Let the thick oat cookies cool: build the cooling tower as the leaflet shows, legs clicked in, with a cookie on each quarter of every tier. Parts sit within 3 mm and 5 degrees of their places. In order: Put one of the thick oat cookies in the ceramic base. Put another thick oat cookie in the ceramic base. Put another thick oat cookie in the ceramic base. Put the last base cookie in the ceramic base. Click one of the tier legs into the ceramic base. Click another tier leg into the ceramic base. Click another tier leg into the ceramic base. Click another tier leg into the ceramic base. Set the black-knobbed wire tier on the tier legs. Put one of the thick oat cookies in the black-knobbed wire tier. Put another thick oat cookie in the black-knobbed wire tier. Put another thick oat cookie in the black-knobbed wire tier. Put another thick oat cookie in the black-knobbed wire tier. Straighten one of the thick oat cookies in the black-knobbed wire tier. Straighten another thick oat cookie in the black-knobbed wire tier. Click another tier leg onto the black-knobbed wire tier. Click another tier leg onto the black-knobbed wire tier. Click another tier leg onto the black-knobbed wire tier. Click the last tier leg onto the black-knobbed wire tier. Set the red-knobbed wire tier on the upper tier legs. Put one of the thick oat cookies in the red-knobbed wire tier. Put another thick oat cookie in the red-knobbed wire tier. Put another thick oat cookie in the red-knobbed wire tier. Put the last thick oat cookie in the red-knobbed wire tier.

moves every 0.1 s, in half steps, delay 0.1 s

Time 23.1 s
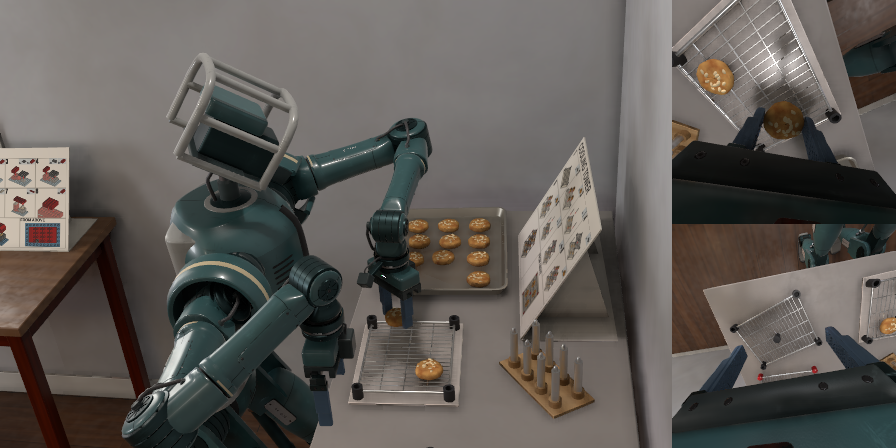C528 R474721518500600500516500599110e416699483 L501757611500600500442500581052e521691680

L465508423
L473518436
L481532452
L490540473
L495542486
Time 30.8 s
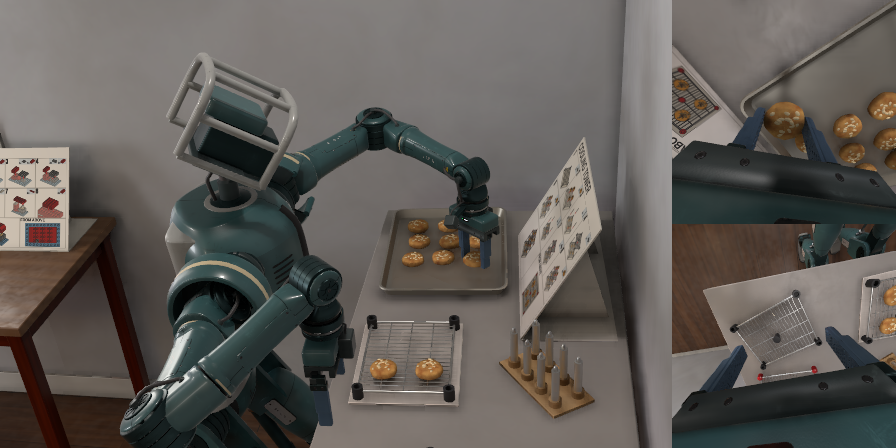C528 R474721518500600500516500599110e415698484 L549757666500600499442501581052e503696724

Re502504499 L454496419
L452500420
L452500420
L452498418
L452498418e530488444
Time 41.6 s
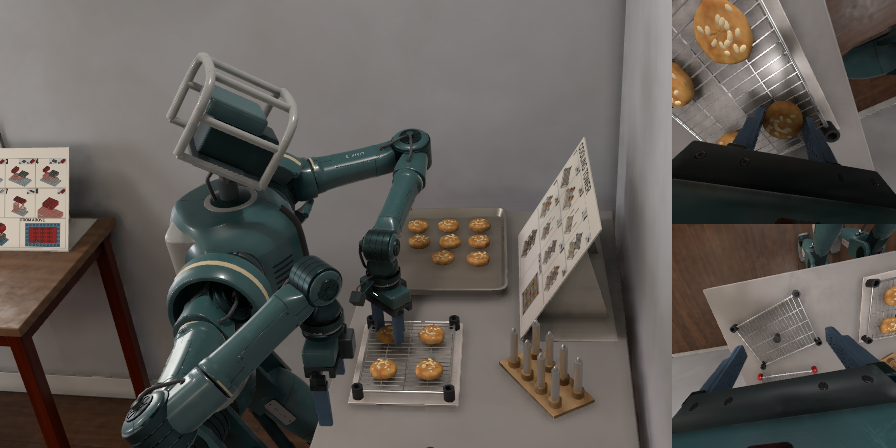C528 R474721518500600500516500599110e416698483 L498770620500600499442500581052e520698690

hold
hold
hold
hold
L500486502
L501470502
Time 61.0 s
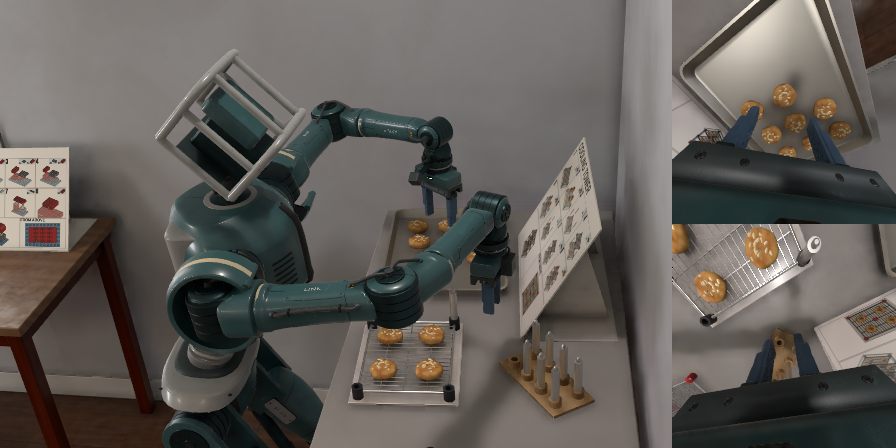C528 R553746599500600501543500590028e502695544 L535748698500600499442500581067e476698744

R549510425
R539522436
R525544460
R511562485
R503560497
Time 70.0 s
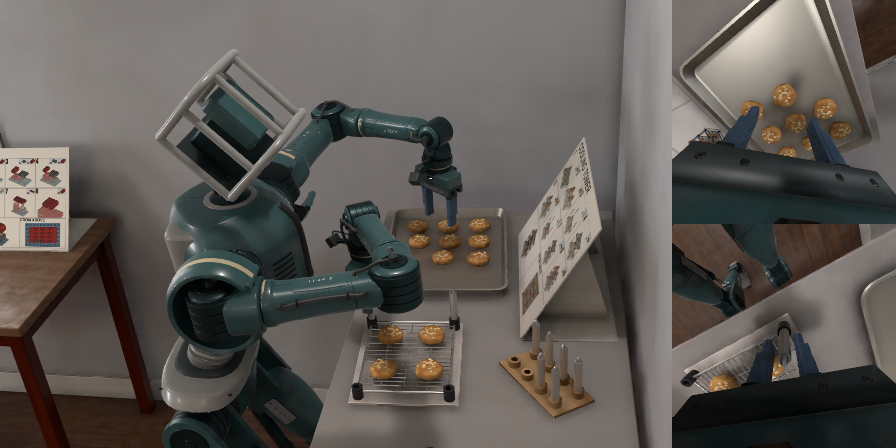C528 R490759635500600500543499590028e504697561 L535748698500600499442500581067e476698744

R503432495
R527446478
R554464461
R567482449
R570492444
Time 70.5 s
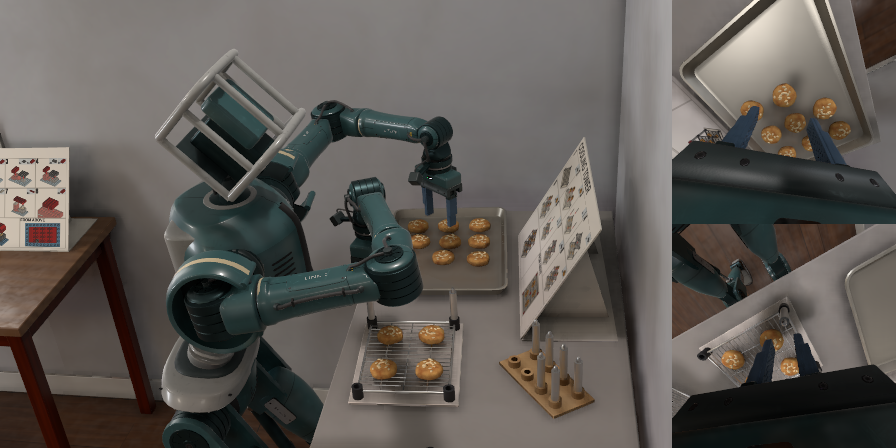C528 R498745629500600500543499590028e503692552 L535748698500600499442500581067e476698744

R574500441
R575504439
R575502437
R575500437
R573500440
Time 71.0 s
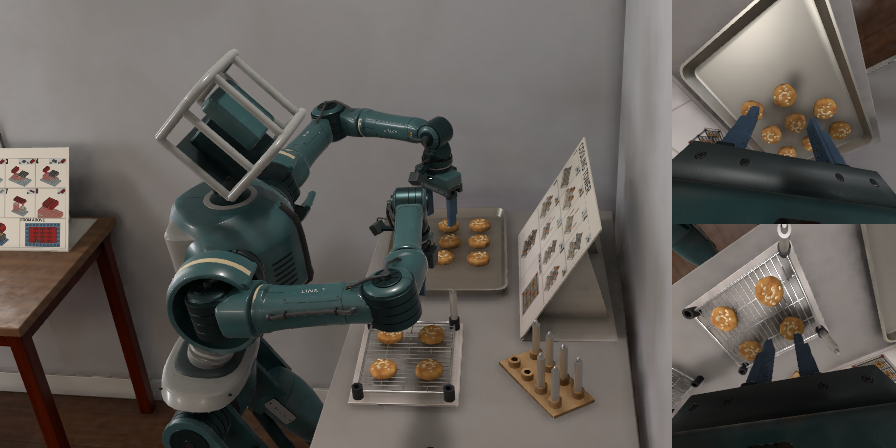C528 R518745612500600501543499590028e500694538 L535748698500600499442500581067e476698744

R572500444
R573500446
R574500443
R574502441
R574504441
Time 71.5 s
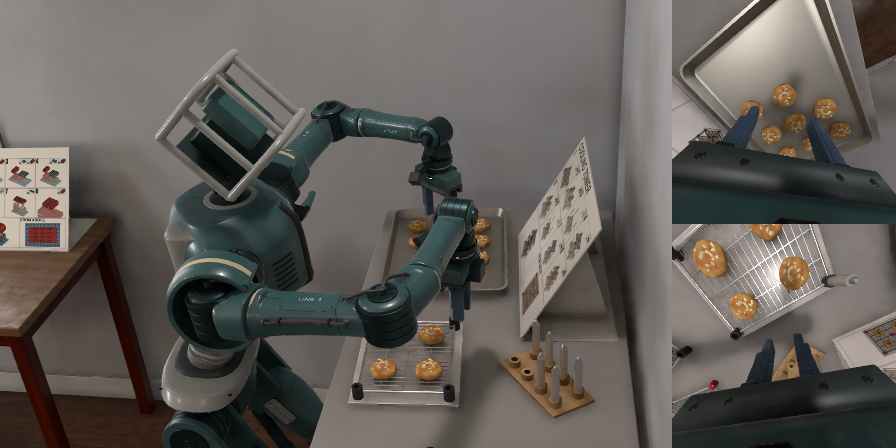C528 R538745596500600501543500590028e498695532 L535748698500600499442500581067e476698744

R574502441
R574500443
R574498443
R572502442
R563518448
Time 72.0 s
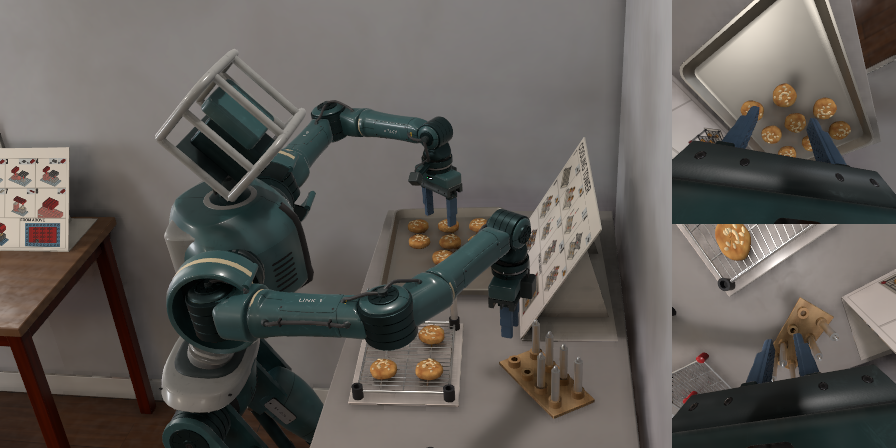C528 R559745580500600500543500590028e499696535 L535748698500600499442500581067e476698744

R551536460
R530550480
R512560497
R502558501
R500550500
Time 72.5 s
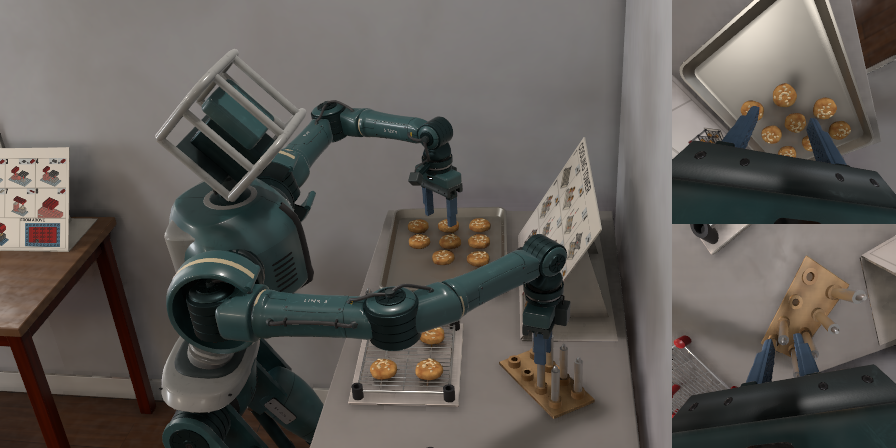C528 R568758573500600500543500590028e501703539 L535748698500600499442500581067e476698744

R500538500
R499530502
R499522502
R500512500
R499504498
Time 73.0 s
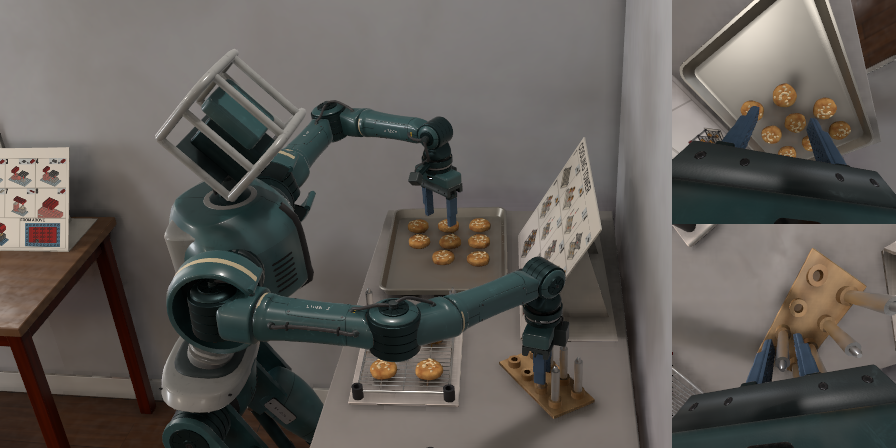C528 R568766573500600500543500590028e501706539 L535748698500600499442500581067e476698744

hold
hold
R500500500500500500472
hold
hold
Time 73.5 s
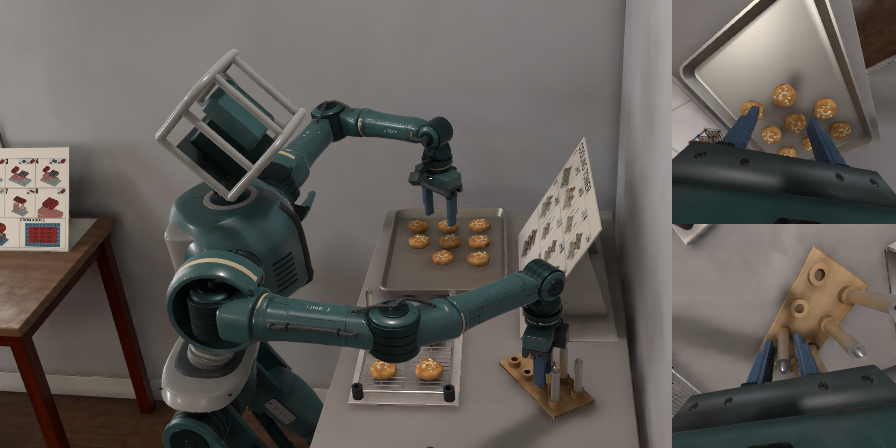C528 R568767572500600500543500590021e501707539 L535748698500600499442500581067e476698744

hold
hold
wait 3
R500494500
R500486500
R499472502
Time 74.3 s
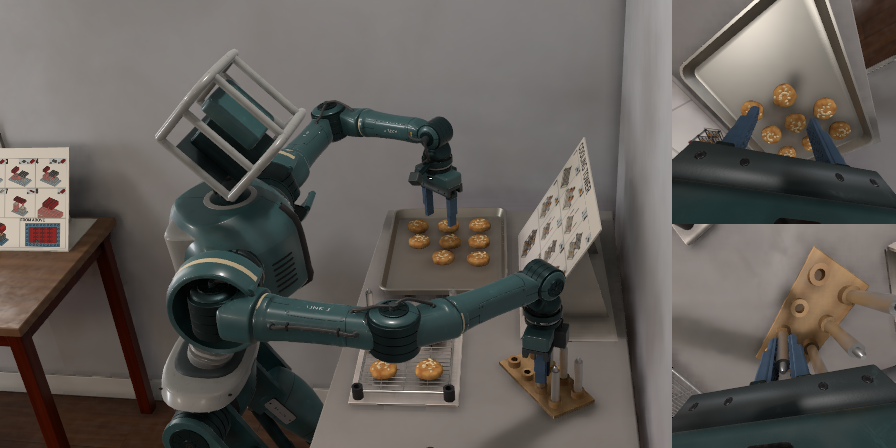C528 R568766572500600500543500590014e501706538 L535748698500600499442500581067e476698744

R497458503
R498440501
R494430500
R469438502
R441454503
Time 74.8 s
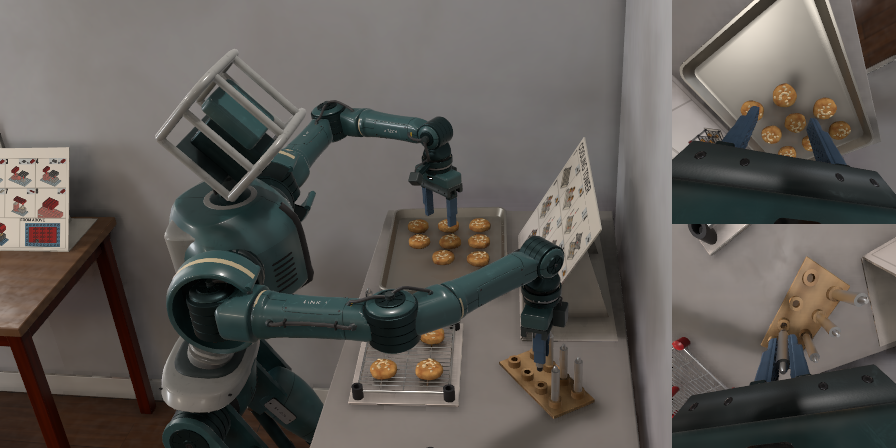C528 R566751573501600500543499590014e499698535 L535748698500600499442500581067e476698744

R423476506
R415496508
R413504508
R411502507e470494450
R409502507
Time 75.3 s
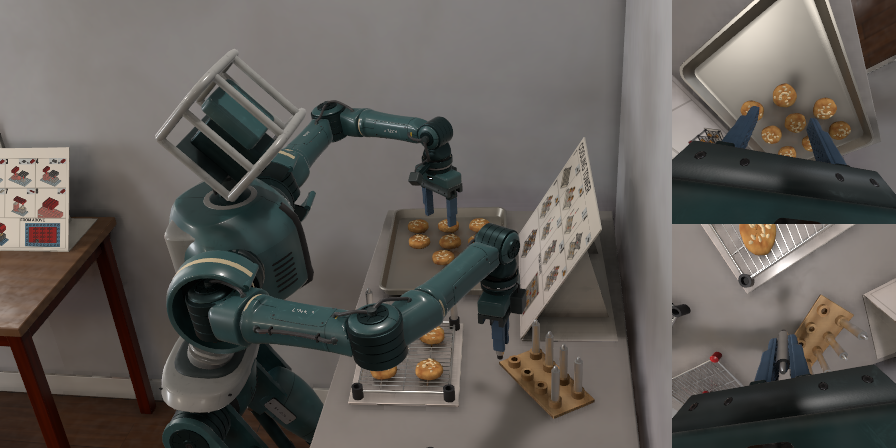C528 R544747575501600500543499590014e492696519 L535748698500600499442500581067e476698744

R407502508
R409502507
R411502507
R408502505
R408502505
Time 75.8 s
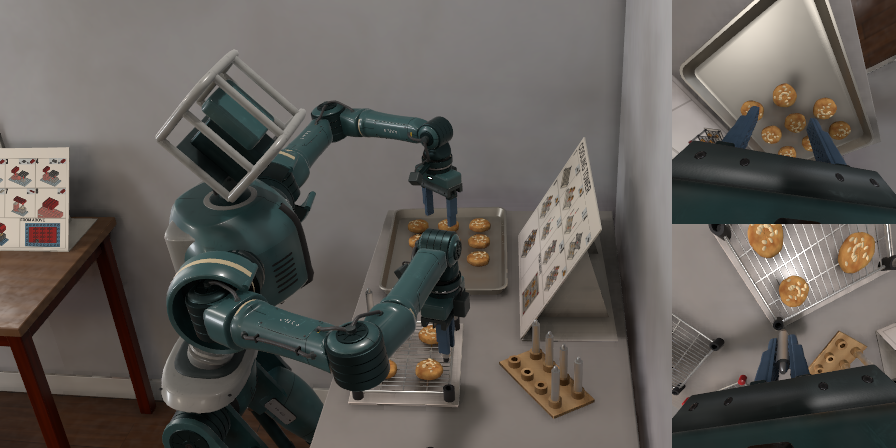C528 R519747577501600500543499590014e484696509 L535748698500600499442500581067e476698744

R408502505
R409502507e483492484
R411502509
R415502508
R425504507
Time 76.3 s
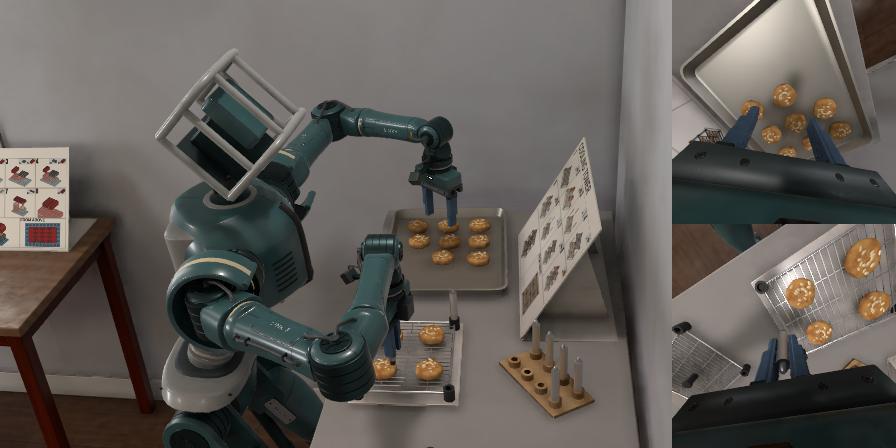C528 R494748578501600500543499590014e480695505 L535748698500600499442500581067e476698744

R437508506
R453520504
R469530502
R484532502
R494526502
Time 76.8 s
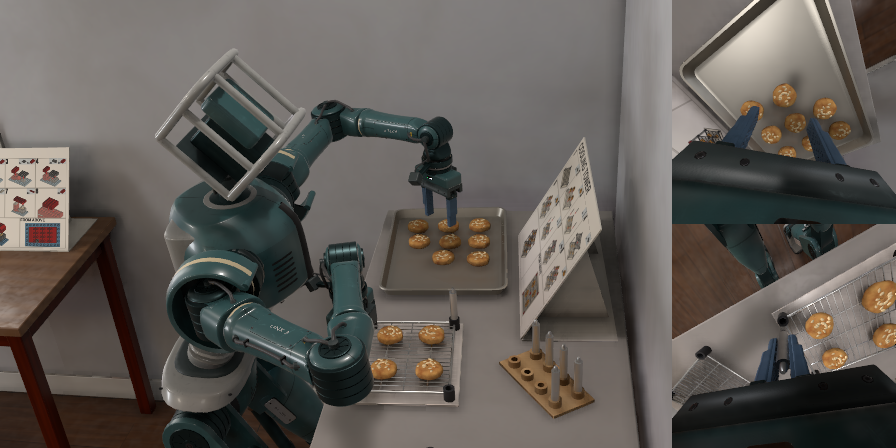C528 R481753579500600500543500590014e480698504 L535748698500600499442500581067e476698744

R499518502
R501512502
hold
R500502500
hold
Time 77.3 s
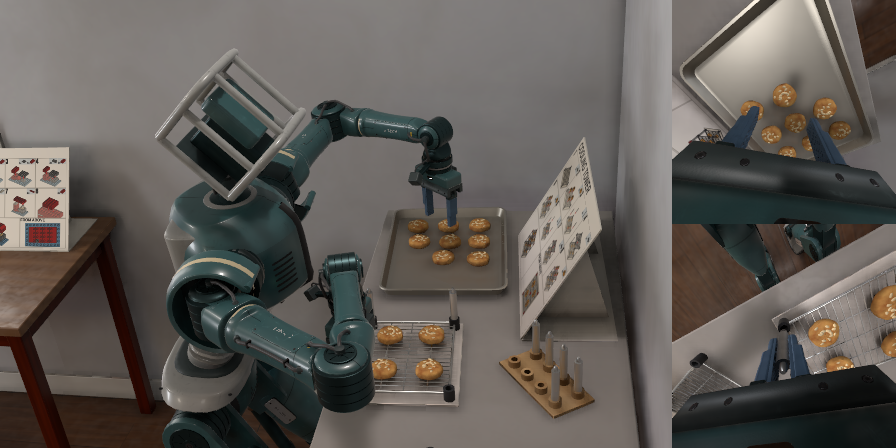C528 R481757580500600500543500590014e480700505 L535748698500600499442500581067e476698744

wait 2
R500504500
R500508500
R501508502
R501508502
R500510500
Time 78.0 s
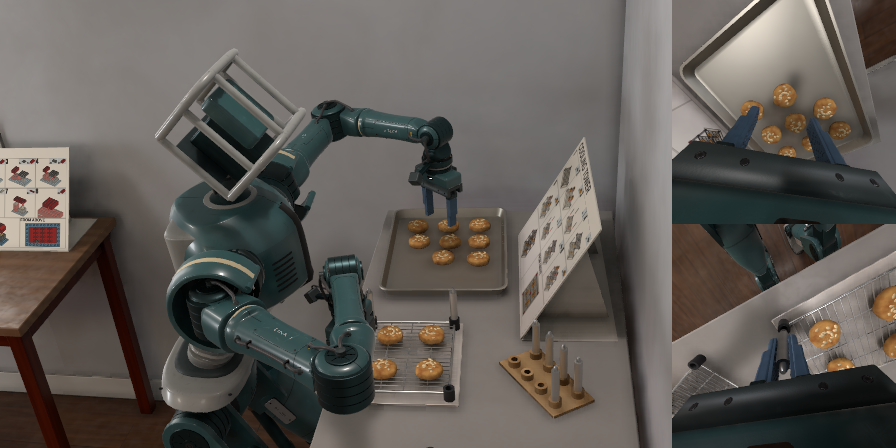C528 R481758580500600500543500590014e481701505 L535748698500600499442500581067e476698744

R498512499
R498512501
R500510500
R500510500e501498502
R500510500
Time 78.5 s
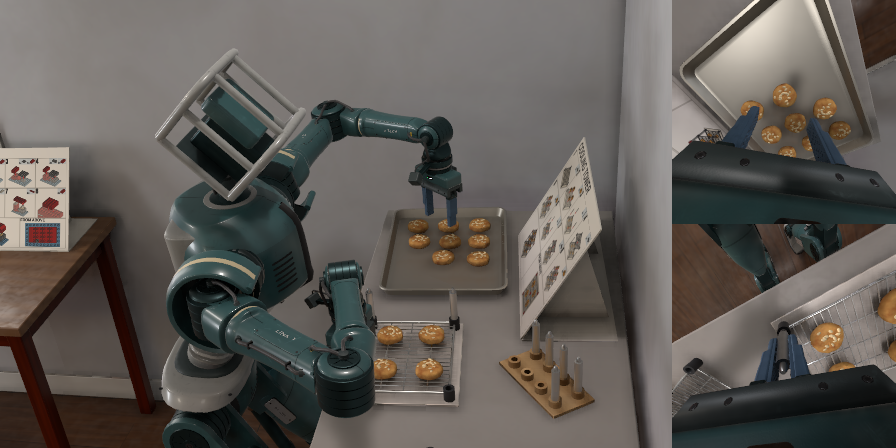C528 R481761580500600500543500590014e481703505 L535748698500600499442500581067e476698744

R498510501
R500510500
R500510500
R500510500
R500512500
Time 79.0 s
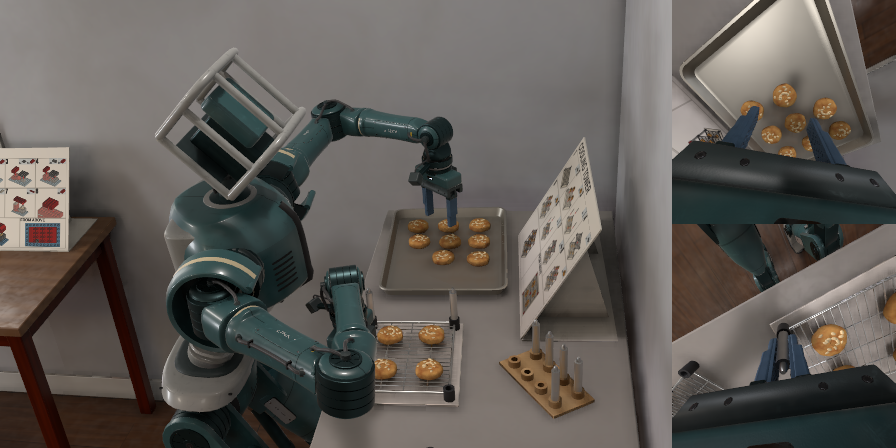C528 R481764580500600500543500590014e481704505 L535748698500600499442500581067e476698744

R500514500
R500518500
R502500499
R500500500
hold
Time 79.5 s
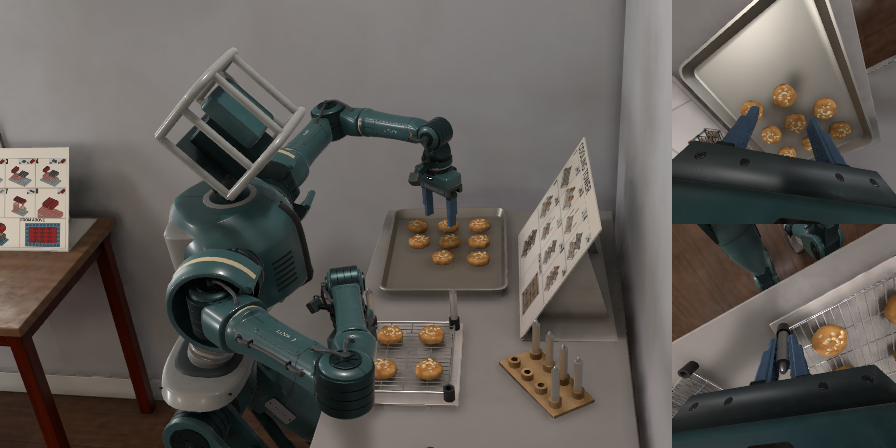C528 R481764580500600500543500590014e481704505 L535748698500600499442500581067e476698744

hold
hold
hold
R500500500500500500514
hold
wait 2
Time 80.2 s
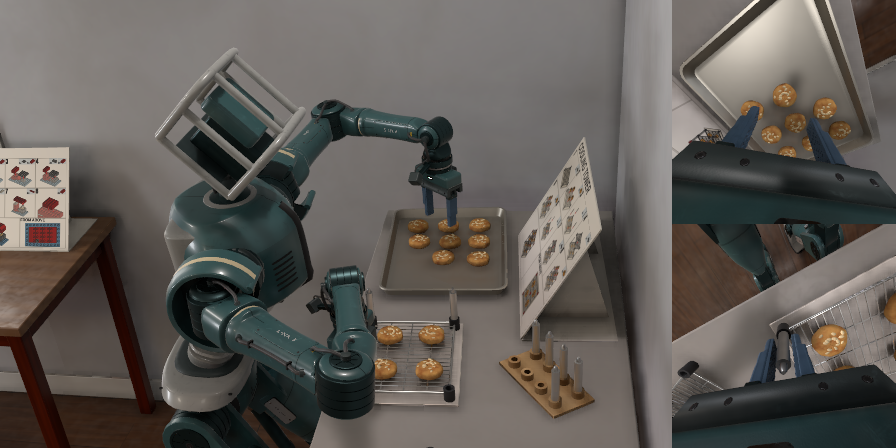C528 R481764580500600500543500590028e481704505 L535748698500600499442500581067e476698744

R500500500
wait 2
R500494500
R500484500
R499470498
R499454498
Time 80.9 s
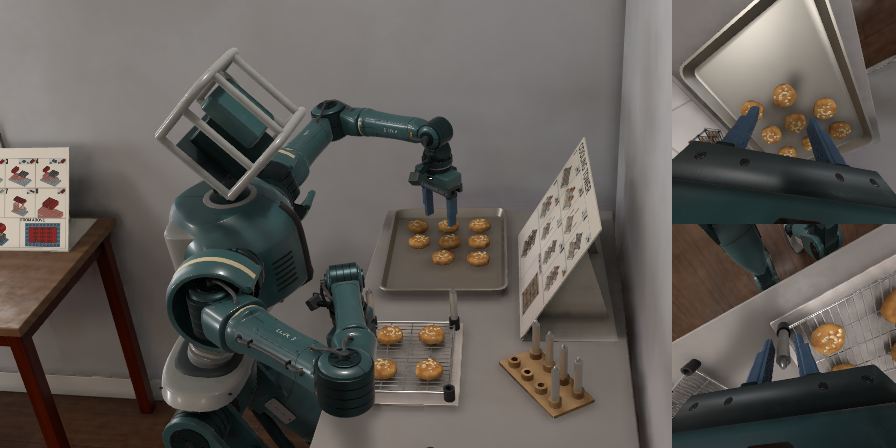C528 R481760580500600500543500590028e481702505 L535748698500600499442500581067e476698744

R502438499
R510428499
R538444494
R567468487
R587488484e495496497
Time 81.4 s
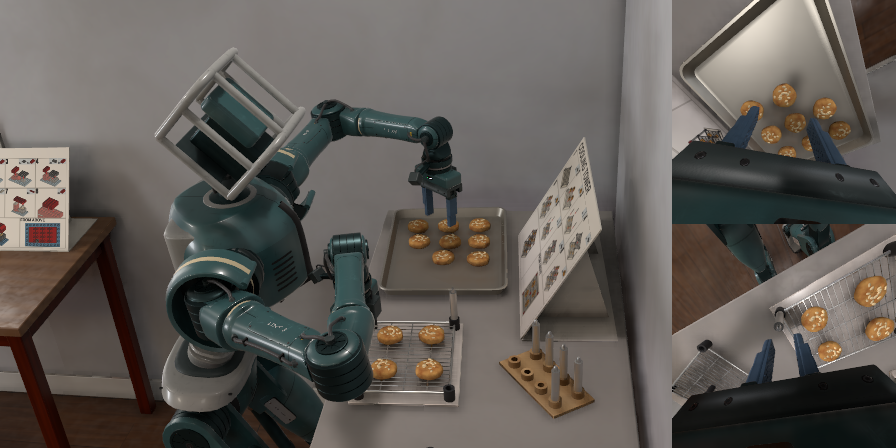C528 R489745578500600500543500590028e479694504 L535748698500600499442500581067e476698744

R595498483 Le500500500
R597500483
R594502482
R594504480
R594502482
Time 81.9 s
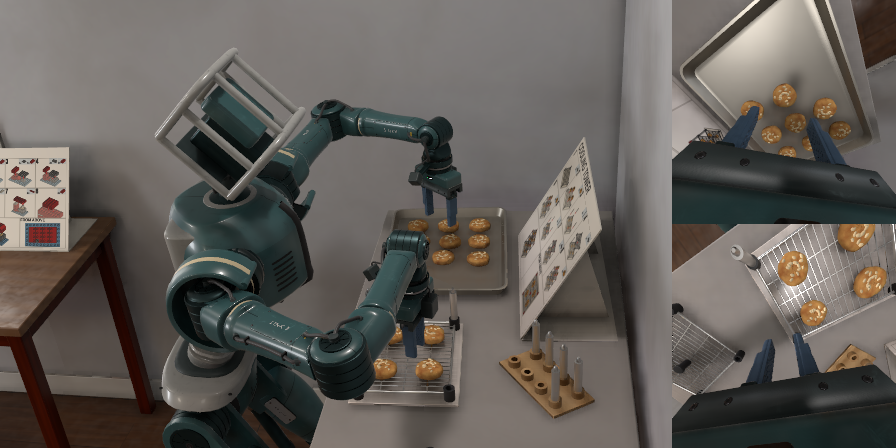C528 R515745573500600500543500590028e481695506 L535748698500600499442500581067e476698744

R594504482
R596504481
R596504481
R593504484
R595504483
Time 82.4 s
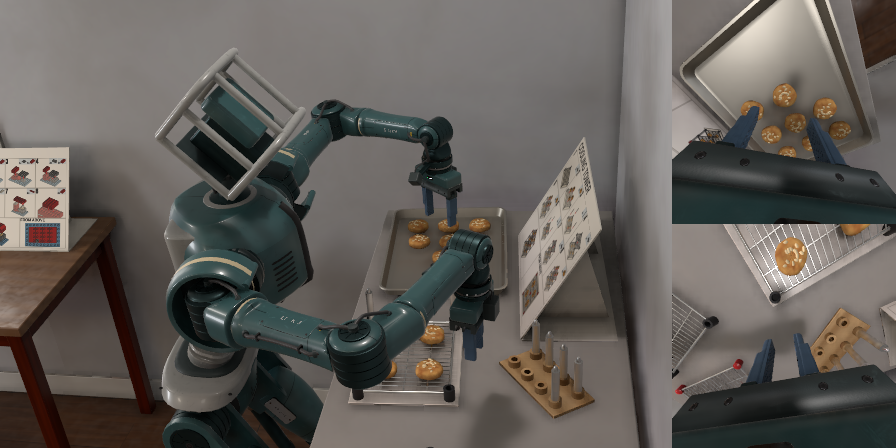C528 R541745568500600500543500590028e489696515 L535748698500600499442500581067e476698744

R595502483
R595502483
R592504482
R585516484
R573532487
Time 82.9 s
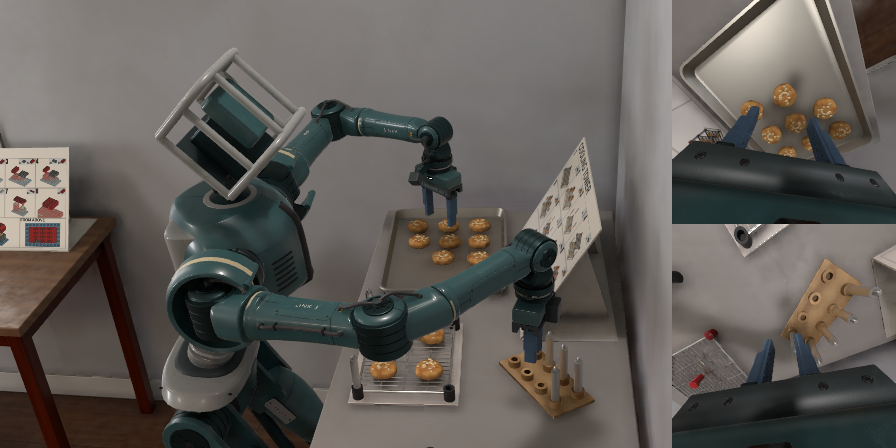C528 R566747563500600501543500590028e498697532 L535748698500600499442500581067e476698744

R544552493
R516564498
R504562499
R502552499
R501540502
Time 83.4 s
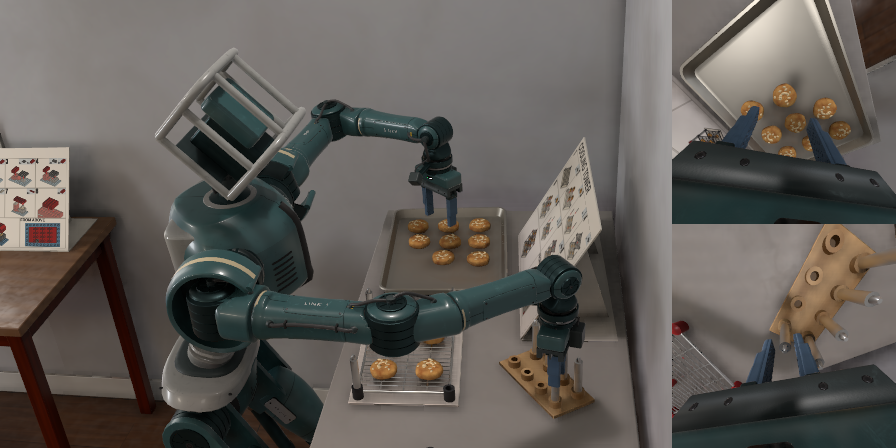C528 R572761562500600500543500590028e500704538 L535748698500600499442500581067e476698744

R501532502
R502520499
R502512499
hold
hold
